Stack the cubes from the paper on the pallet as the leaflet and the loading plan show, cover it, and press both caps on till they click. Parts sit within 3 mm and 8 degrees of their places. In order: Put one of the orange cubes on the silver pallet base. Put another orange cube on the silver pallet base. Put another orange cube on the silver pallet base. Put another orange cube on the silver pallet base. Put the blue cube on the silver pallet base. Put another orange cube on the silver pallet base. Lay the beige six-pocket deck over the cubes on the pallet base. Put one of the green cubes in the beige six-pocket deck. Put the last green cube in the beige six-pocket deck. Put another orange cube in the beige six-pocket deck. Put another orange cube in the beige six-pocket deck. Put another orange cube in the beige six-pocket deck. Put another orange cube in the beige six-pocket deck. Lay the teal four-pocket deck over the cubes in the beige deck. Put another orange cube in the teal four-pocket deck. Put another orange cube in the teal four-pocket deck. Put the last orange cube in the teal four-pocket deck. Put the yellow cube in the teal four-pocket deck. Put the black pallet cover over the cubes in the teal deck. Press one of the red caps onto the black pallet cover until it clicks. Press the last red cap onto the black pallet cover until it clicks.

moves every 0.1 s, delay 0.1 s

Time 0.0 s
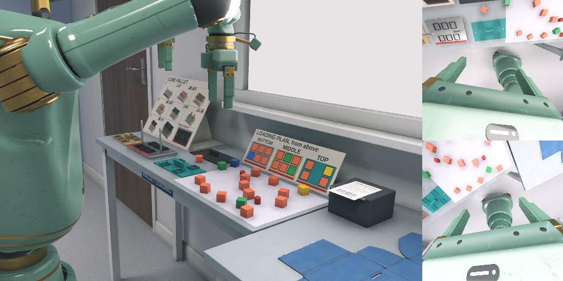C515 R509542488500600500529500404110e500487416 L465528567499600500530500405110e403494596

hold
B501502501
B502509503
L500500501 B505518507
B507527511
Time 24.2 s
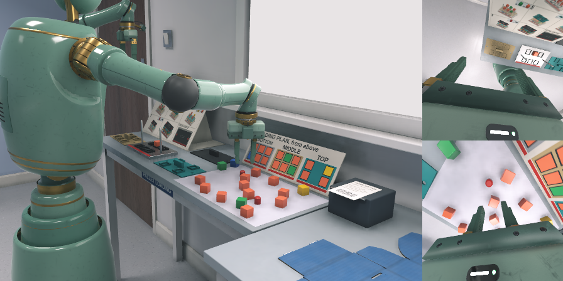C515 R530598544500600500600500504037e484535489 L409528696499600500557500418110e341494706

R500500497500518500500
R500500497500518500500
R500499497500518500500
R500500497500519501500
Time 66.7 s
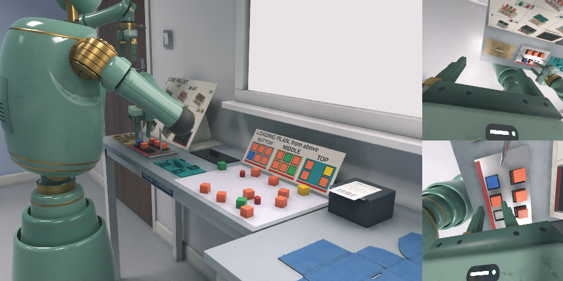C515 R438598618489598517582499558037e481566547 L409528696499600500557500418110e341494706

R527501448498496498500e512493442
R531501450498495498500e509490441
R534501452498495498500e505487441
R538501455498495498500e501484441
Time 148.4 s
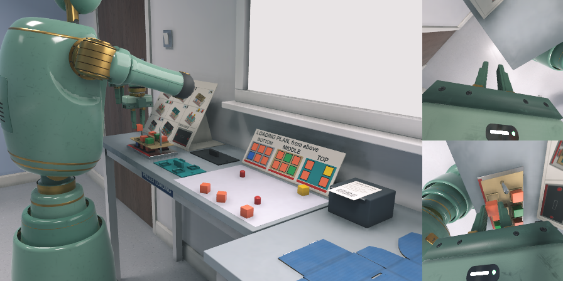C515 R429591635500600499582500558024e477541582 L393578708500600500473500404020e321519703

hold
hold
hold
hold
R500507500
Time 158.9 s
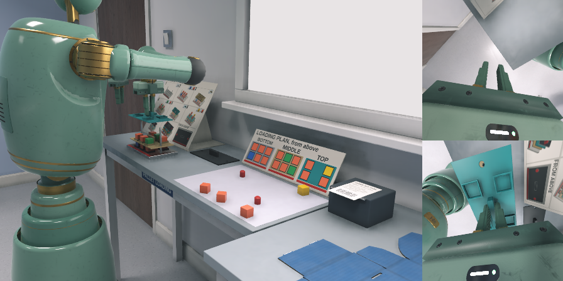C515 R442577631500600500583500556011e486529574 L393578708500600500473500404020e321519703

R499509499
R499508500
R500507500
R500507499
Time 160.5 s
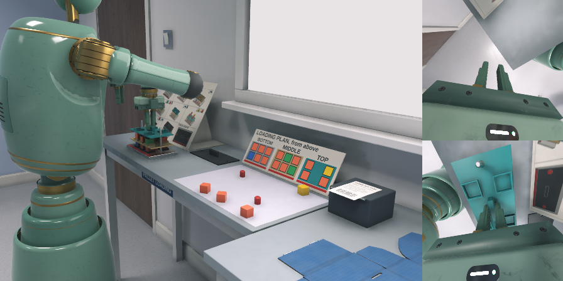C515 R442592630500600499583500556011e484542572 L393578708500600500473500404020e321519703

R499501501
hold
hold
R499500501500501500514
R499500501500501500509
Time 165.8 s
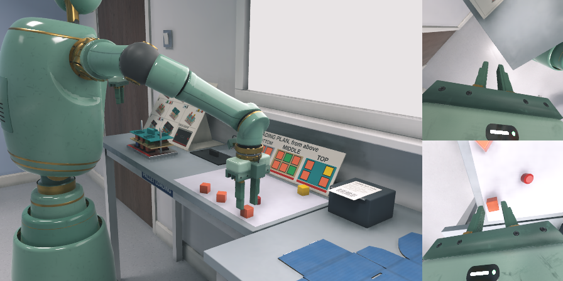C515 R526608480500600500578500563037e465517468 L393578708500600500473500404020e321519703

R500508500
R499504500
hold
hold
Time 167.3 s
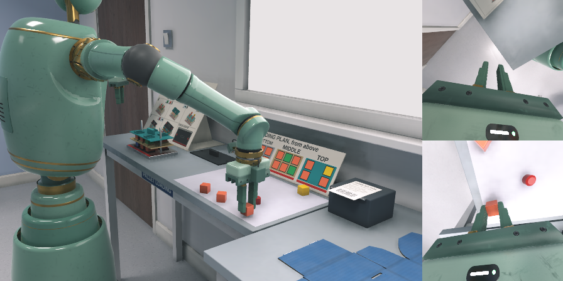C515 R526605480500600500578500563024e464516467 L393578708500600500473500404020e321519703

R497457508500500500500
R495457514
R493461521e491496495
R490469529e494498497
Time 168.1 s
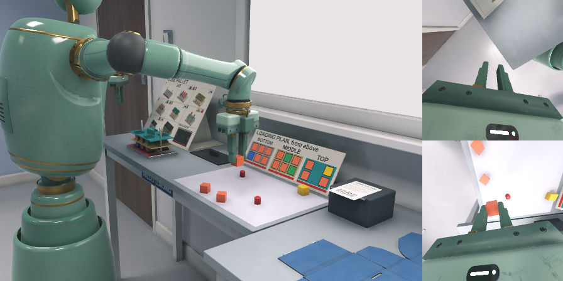C515 R519581502501600500578500563024e459511464 L393578708500600500473500404020e321519703

R482499553
R480500553
R478500552
R476500551500501500500
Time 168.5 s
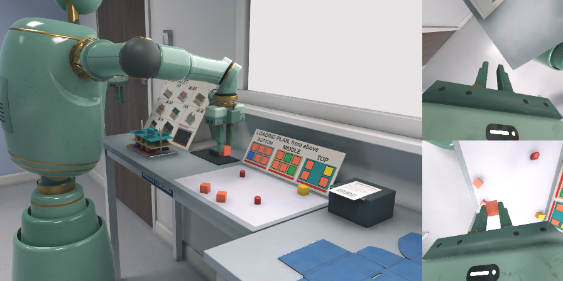C515 R512581522501600500579500562024e464514467 L393578708500600500473500404020e321519704

R474500551
R472500549500501501500
R470499547
R468499546e525516526
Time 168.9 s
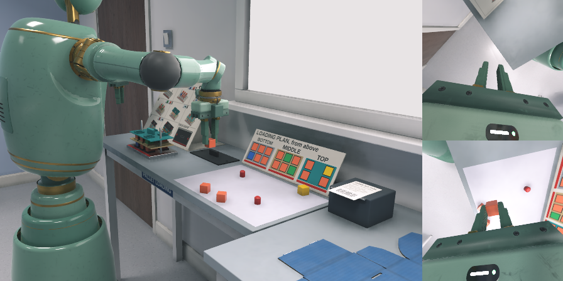C515 R499581545500600499579500561024e477523477 L393578708500600500473500404020e321519704

R466500545500501500500e526514531
R465500544
R464500544
R464499543500501500500
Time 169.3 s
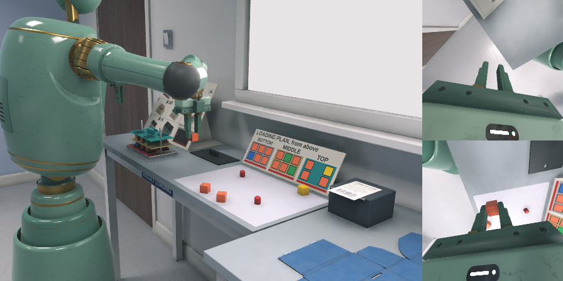C515 R485581564500600499580500560024e488529493 L393578708500600500473500404020e321519703

R464499543
R464499544501501500500
R465500544
R465500543500501501500
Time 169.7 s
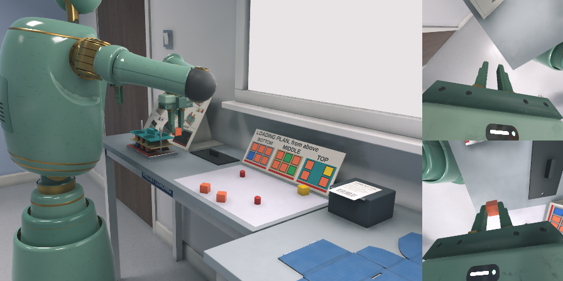C515 R470581583501600500581499559024e496533517 L393578708500600500473500404020e321519704

R465500543500501501500
R464499544
R464499544501501500500e495502563
R465500543e490503560
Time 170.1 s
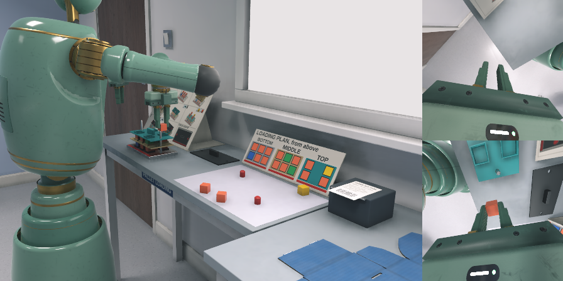C515 R457581599500600499581500558024e498532537 L393578708500600500473500404020e321519703

R467502540e487503554
R474503533e487503541
R482503524e489504528
R490502512
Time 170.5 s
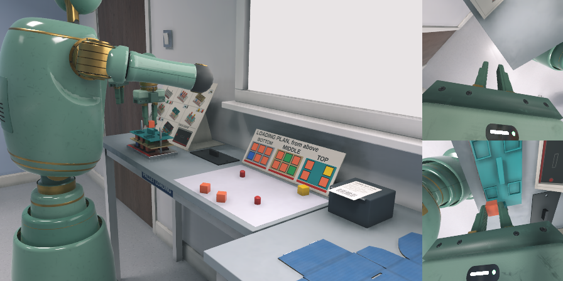C515 R443582616501600499582500558024e491533563 L393578708500600500473500404020e321519703

R496501504
hold
hold
hold
hold
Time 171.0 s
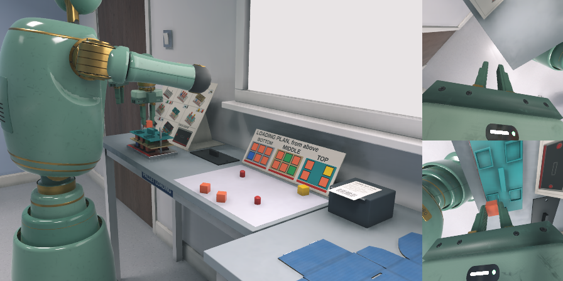C515 R442583617500600500582500558024e491534564 L393578708500600500473500404020e321519703

hold
R501508500500501500500
R501515500
R501518500
R501515500
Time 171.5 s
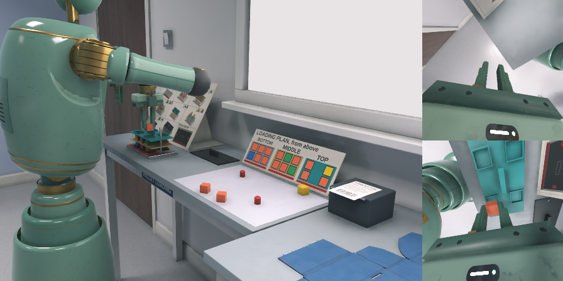C515 R443588617500600500582500557024e490538563 L393578708500600500473500404020e321519703

R500513500
R499511500
R499508500
R499506500
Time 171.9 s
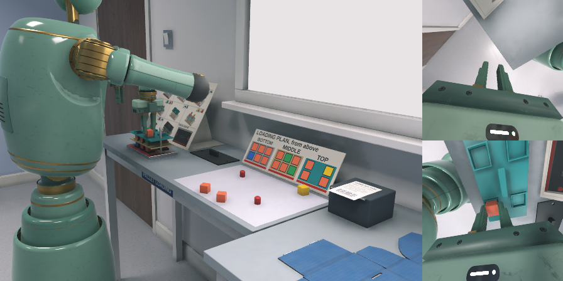C515 R443592617500600500582500557024e490541562 L393578708500600500473500404020e321519703

R500505500
hold
hold
hold
R499502500500500500514
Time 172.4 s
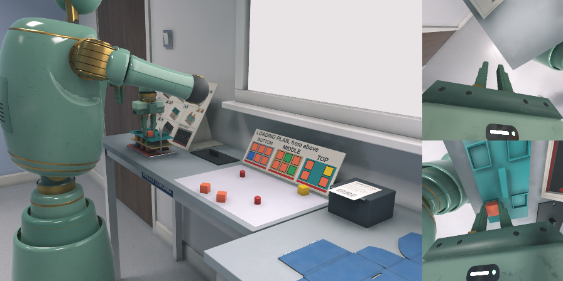C515 R443593617500600500582500557024e489542562 L393578708500600500473500404020e321519703

R499502500500500500507
R500498500
R500487499
R502476498e504484501
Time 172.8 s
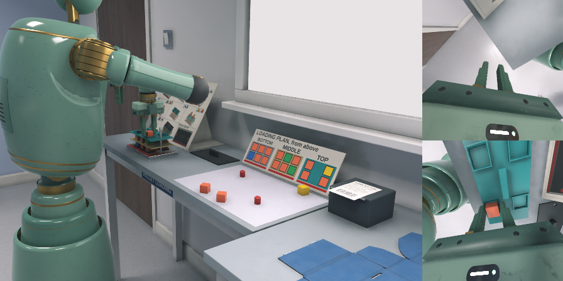C515 R443593617500600500582500557031e489542562 L393578708500600500473500404020e321519703

R509472495501498500500
R519474489502495500506
R531480478503492499500
R539486470504491499500
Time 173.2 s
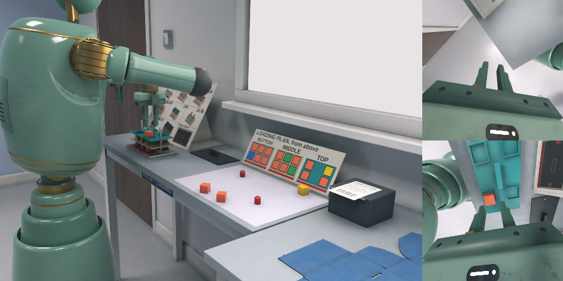C515 R447583615500600502580499560035e493535558 L393578708500600500473500404020e321519703

R540491463504491500500e510505438
R539495458503491500500e504507434
R537498456501492500500e499504433
R535499454501492500500e492501435
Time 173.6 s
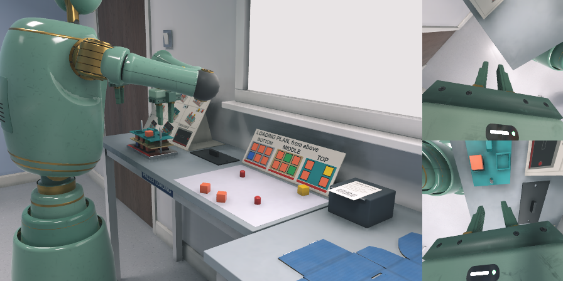C515 R465578598500600508571494571037e497536526 L393578708500600500473500404020e321519703

R533501452500492500500
R531504451500493500500
R529505450500493500500
R527507449499493499500
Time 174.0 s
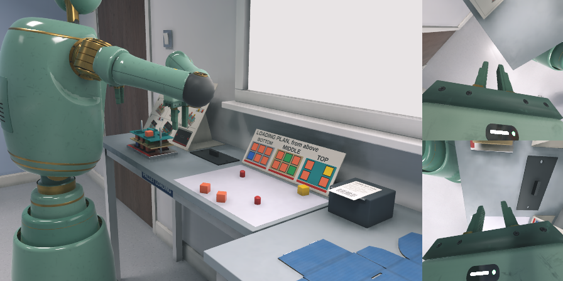C515 R478579580499600509563494577037e492535506 L393578708500600500473500404020e321519703

R525509448499492499500
R523511448499492499500
R520513447498493499500
R518515447498493499500
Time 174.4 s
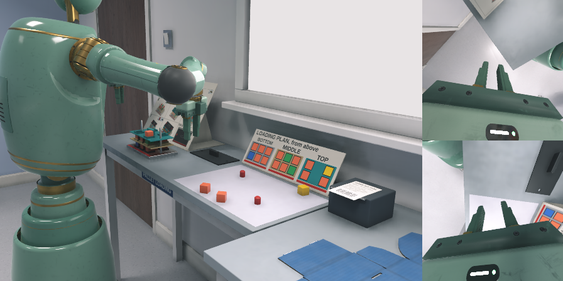C515 R490583556499600507553494584037e477526478 L393578708500600500473500404020e321519703

R515517446498492499500
R514519446497492498500
R512521448497492498500
R510523453497492499500
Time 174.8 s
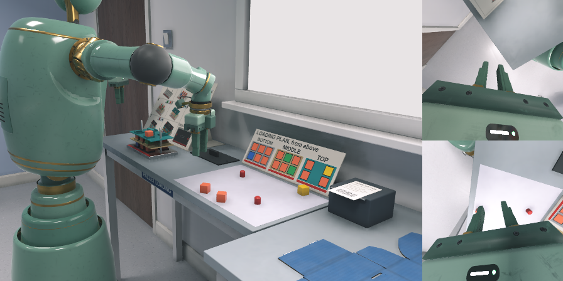C515 R496591533500600503543497590037e466513468 L393578708500600500473500404020e321519703

R507523466497494500500
R504521479498496500500
R502513490
hold
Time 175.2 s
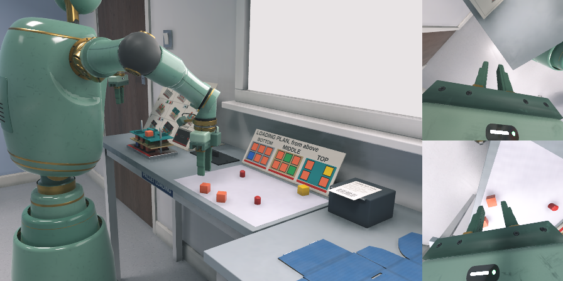C515 R499600520500600500536500593037e464511467 L393578708500600500473500404020e321519703

hold
hold
hold
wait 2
R500509501
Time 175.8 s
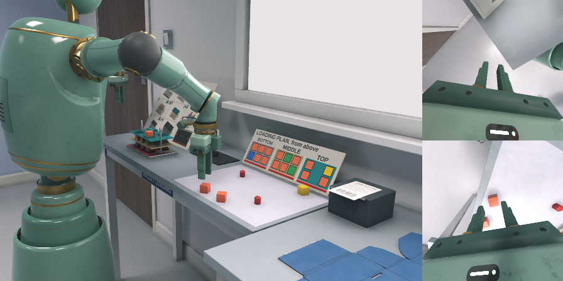C515 R499601520500600500536500593037e464511467 L393578708500600500473500404020e321519703

R501517502
R501520501
R500517500
R499513500
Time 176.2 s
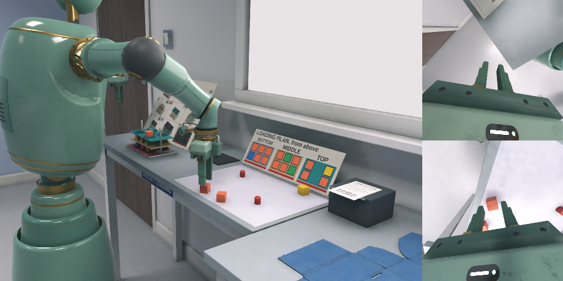C515 R499607520500600500536500593037e466515469 L393578708500600500473500404020e321519703

R500509500
hold
hold
hold
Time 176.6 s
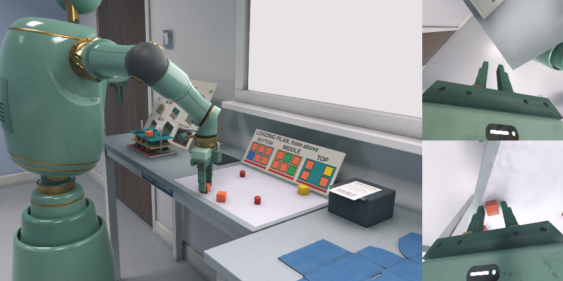C515 R499611520500600500536500593037e467516469 L393578708500600500473500404020e321519703

R499500499500500500481
hold
hold
hold
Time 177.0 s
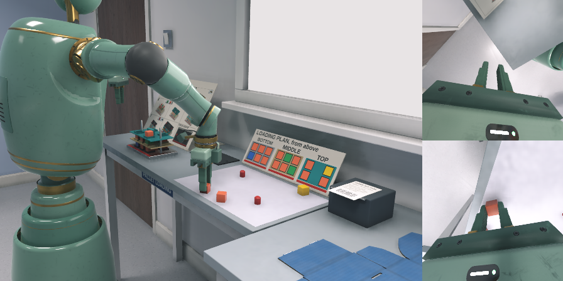C515 R499610520500600500536500593024e467516469 L393578708500600500473500404020e321519703

R500500500500500500492
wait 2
R500489500
R499478502500501500500
R496471512500502500500
R493471523499503500500
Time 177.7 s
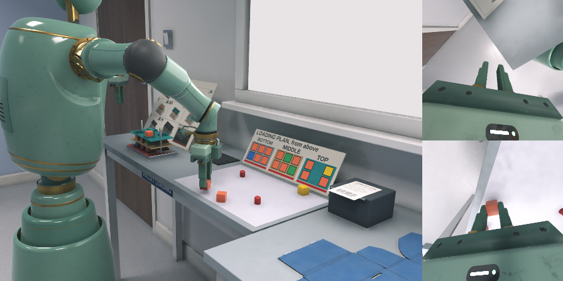C515 R499605521500600500537500593024e466513468 L393578708500600500473500404020e321519703

R489473535499505501500
R486476544499506501500
R484478549500506501500
R482481550500506501500
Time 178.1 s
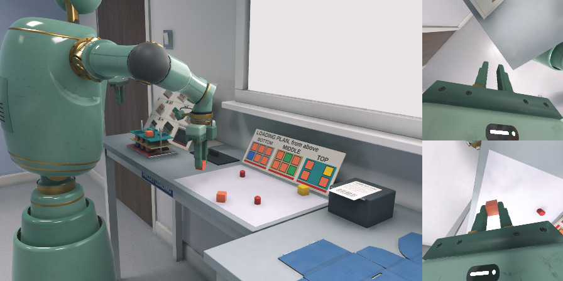C515 R495595534500600499543501590024e469518471 L393578708500600500473500404020e321519703

R481482551500506501500e529532531
R481484551501505501500e530527538
R479485551501505501500
R477487550501506500500
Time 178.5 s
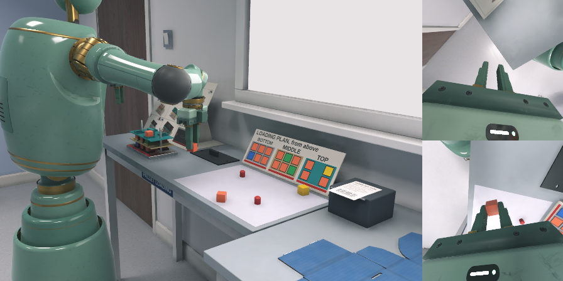C515 R486587558498600500551501586024e484533488 L393578708500600500473500404020e321519703

R475488549500507500500
R474489548500507500500
R472490547500507500500
R470491546500507499500
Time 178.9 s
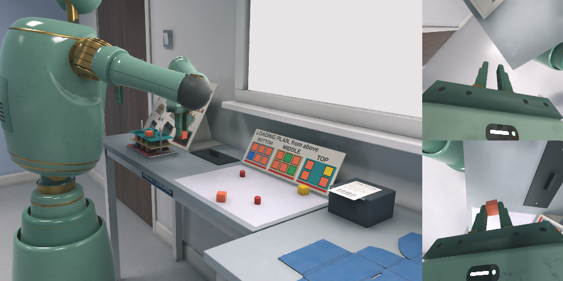C515 R477582576499600500558501581024e492537506 L393578708500600500473500404020e321519704

R468493546499507499500
R468494545499508499500
R466496544500508500500e500496562
R465497543501507500500e494498559
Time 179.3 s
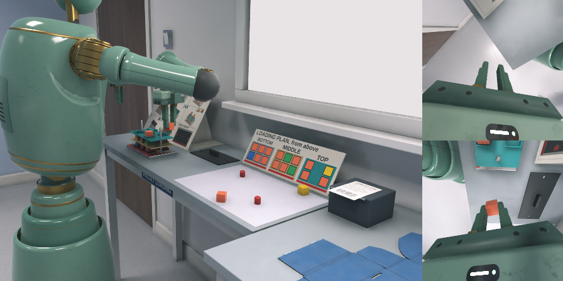C515 R464579596500600499567501575024e497534534 L393578708500600500473500404020e321519703

R464498542501507500500e489498558
R463499543501507500500
R462501543501507500500
R462502542501507500500
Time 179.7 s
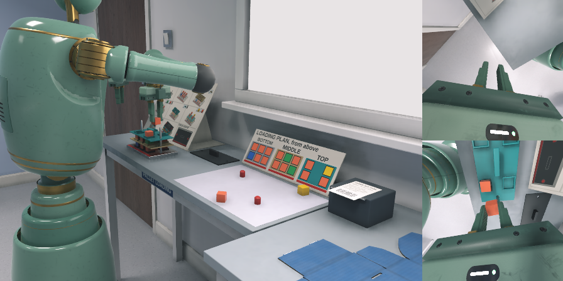C515 R447579616501600499575500567024e491531565 L393578708500600500473500404020e321519704

R464504540501507501500e474503545
R467506537502507501500e474508538
R475509528502505501500e478511527
R483511518501503501500
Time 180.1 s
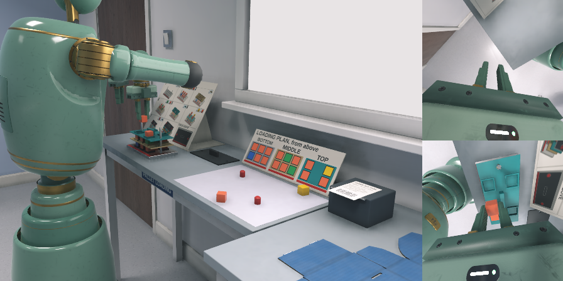C515 R432581632501600499581500559024e480533581 L393578708500600500473500404020e321519704

R492508509501502501500
hold
hold
R500500499
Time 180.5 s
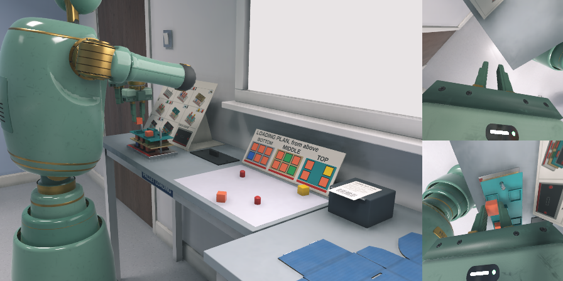C515 R430584636500600500582500557024e478535583 L393578708500600500473500404020e321519703

hold
hold
hold
R500507499
R500514499500501500500
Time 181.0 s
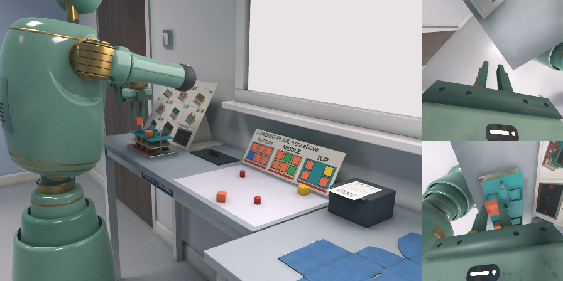C515 R430584636500600500582500557024e478535583 L393578708500600500473500404020e321519703

R501516499
R500514500
R500512500
R500510500
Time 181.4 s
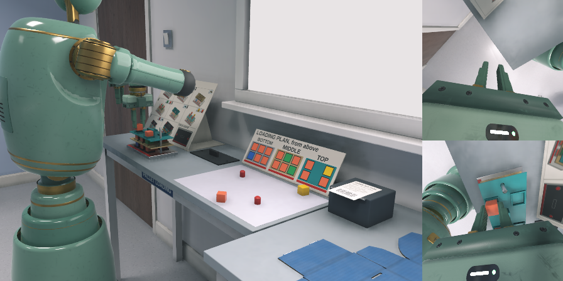C515 R430591636500600500582500557024e477540582 L393578708500600500473500404020e321519703

R500507499
R499507500
hold
hold
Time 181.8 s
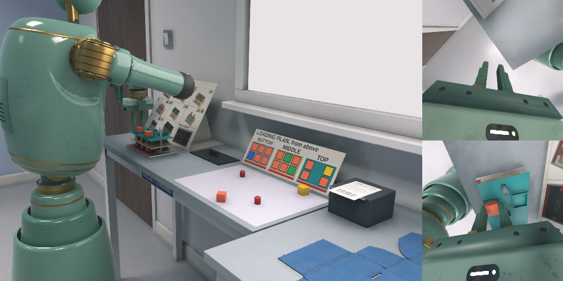C515 R430593635500600500582500557024e477541581 L393578708500600500473500404020e321519703

hold
R499502500500500500515
R499502500500500500507
hold
hold
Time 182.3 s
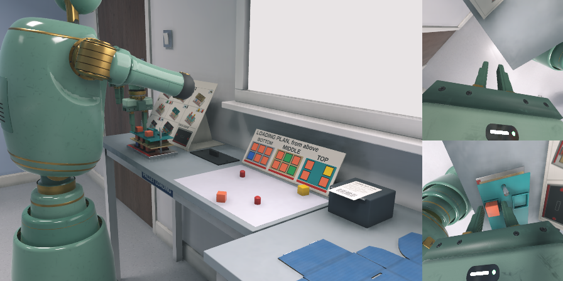C515 R430594635501600500582500557031e477542582 L393578708500600500473500404020e321519703

R500494499
R501484499
R506479494
R515481485e515489486
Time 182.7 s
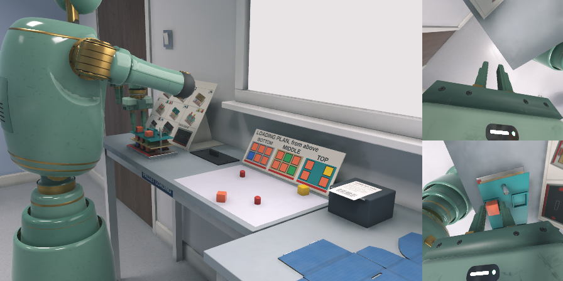C515 R430591635500600500582500557031e478540582 L393578708500600500473500404020e321519703

R525486475500498500506e521494474
R533491467500497500500e526497462
R538495462499495500500e527499454
R541498460499493500500e524502448
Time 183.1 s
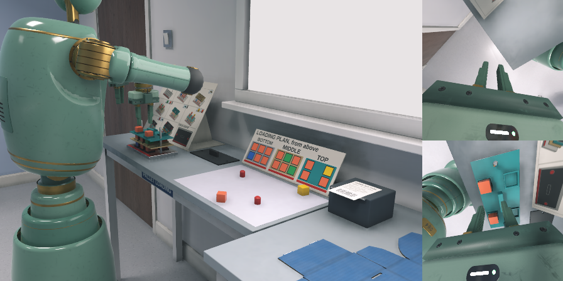C515 R439585626500600501581499558037e486536572 L393578708500600500473500404020e321519703

R541499459499491500500e520503445
R539500458499490500500e516504443
R538500457499490500500e512504441
R537500455500490500500
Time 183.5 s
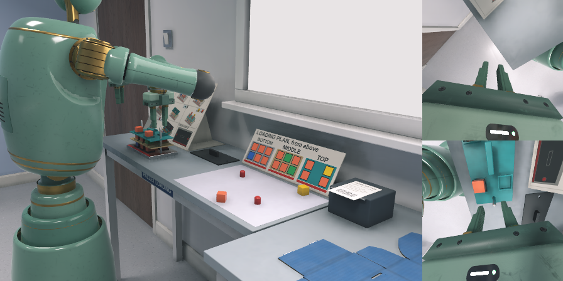C515 R456584610500600500574500568037e495537549 L393578708500600500473500404020e321519703

R535500453500490500500
R532500452499490500500
R530501451499490500500
R528501450499491500500
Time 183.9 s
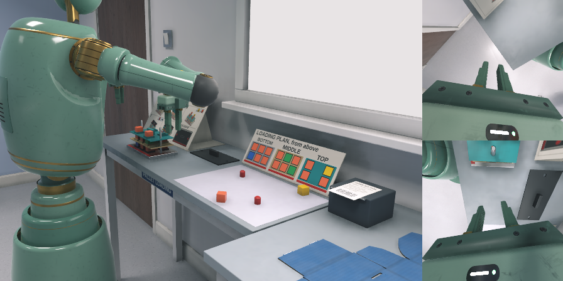C515 R471584590500600501563500577037e496538523 L393578708500600500473500404020e321519703

R526500448500491499500
R523500448500490499500
R522500448499490500500
R523500448499491500500
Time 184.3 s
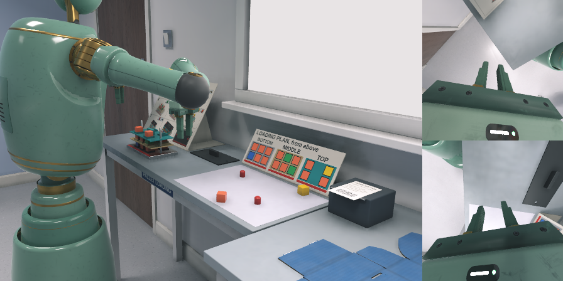C515 R483584566500600501550499586037e486532491 L393578708500600500473500404020e321519703

R523500447500491500500
R522500448500490500500
R523499447500490500500
R523499448500491500500
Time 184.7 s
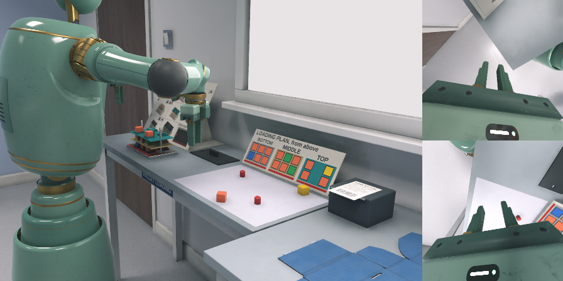C515 R492584547500600500539500592037e476523477 L393578708500600500473500404020e321519703

R523500448500491500500
R523502448500491500500
R522505450500493499500
R520509454500495499500
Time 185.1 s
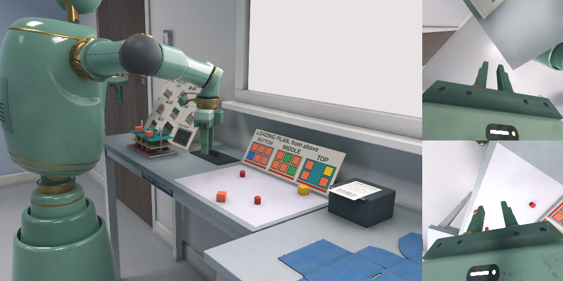C515 R503585522499600500526500597037e461509466 L393578708500600500473500404020e321519703

R518517459
R515527466
R511531476
R505530487
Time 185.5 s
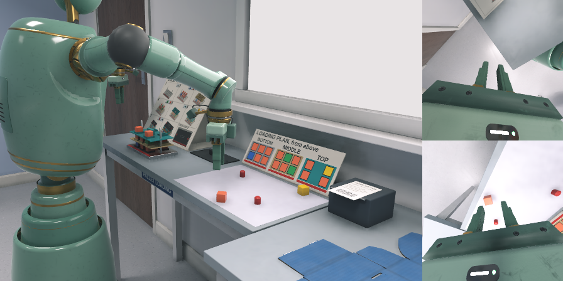C515 R509591507500600500523500597037e459507465 L393578708500600500473500404020e321519703

R501522495
hold
R500502500
hold
